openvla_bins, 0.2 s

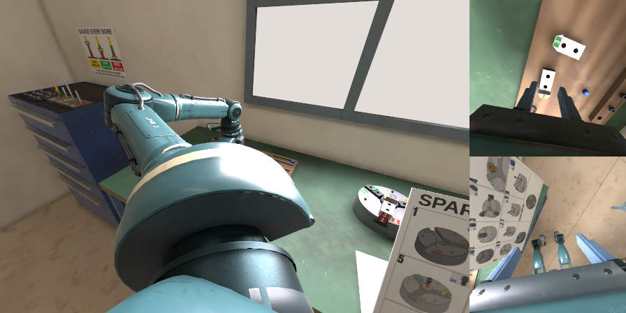R 451 175 19, 0 83 56, 18 55 -82, 110. L -12 23 721, 1 83 56, 41 -51 75, 42. Base. Head 80 34. Camera 488, 0 -83 -56

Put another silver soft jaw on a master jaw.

128 128 128 128 128 128 255 127 133 130 128 127 127 97 128 128 128 128 128
